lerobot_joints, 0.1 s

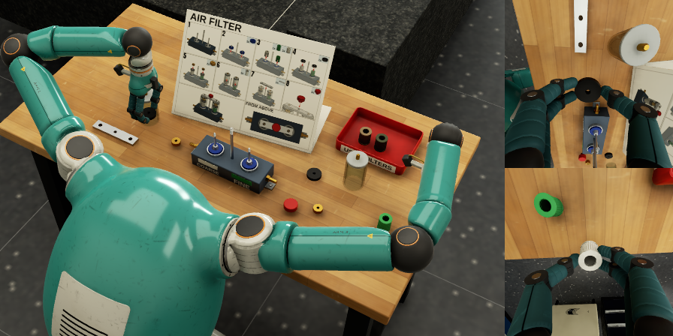R joints 116 104 -82 91 105 -92 13, 484 -494 923, 0 0 -100, 100 0 0, 22, tips 0 -20 145, 12 20 146, -12 19 146. L joints 123 95 -65 132 -62 97 69, 364 245 969, 0 0 -100, 100 0 0, 33, tips 0 25 145, 12 -24 146, -12 -25 146. Torso joints 355. Base. Camera -653 -660 2337, 55 32 -77, 50 -86 0
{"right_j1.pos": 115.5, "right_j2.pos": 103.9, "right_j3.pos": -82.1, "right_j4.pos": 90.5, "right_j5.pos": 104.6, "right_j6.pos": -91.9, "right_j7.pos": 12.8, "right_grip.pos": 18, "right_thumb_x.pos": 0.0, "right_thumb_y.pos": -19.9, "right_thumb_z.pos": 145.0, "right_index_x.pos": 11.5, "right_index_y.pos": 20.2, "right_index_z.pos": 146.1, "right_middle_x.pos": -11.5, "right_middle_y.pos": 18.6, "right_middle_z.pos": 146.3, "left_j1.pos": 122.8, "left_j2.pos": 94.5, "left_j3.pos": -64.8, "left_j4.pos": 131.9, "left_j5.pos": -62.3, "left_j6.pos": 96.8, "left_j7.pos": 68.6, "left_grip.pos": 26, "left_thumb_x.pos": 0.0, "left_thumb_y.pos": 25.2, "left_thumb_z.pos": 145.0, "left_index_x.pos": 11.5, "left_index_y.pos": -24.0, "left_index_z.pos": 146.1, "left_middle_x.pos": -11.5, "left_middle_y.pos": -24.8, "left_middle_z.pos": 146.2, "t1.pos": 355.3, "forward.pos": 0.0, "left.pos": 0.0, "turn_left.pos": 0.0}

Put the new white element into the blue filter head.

{"right_j1.pos": 115.6, "right_j2.pos": 104.0, "right_j3.pos": -82.0, "right_j4.pos": 90.8, "right_j5.pos": 104.6, "right_j6.pos": -92.1, "right_j7.pos": 13.0, "right_grip.pos": 6, "right_thumb_x.pos": 0.0, "right_thumb_y.pos": -12.4, "right_thumb_z.pos": 142.6, "right_index_x.pos": 11.5, "right_index_y.pos": 13.4, "right_index_z.pos": 144.1, "right_middle_x.pos": -11.5, "right_middle_y.pos": 12.8, "right_middle_z.pos": 144.8, "left_j1.pos": 122.8, "left_j2.pos": 94.5, "left_j3.pos": -64.8, "left_j4.pos": 131.9, "left_j5.pos": -62.3, "left_j6.pos": 96.8, "left_j7.pos": 68.6, "left_grip.pos": 13, "left_thumb_x.pos": 0.0, "left_thumb_y.pos": 18.1, "left_thumb_z.pos": 143.0, "left_index_x.pos": 11.5, "left_index_y.pos": -19.4, "left_index_z.pos": 144.7, "left_middle_x.pos": -11.5, "left_middle_y.pos": -17.0, "left_middle_z.pos": 144.2, "t1.pos": 355.3, "forward.pos": -0.1, "left.pos": -0.1, "turn_left.pos": 0.0}
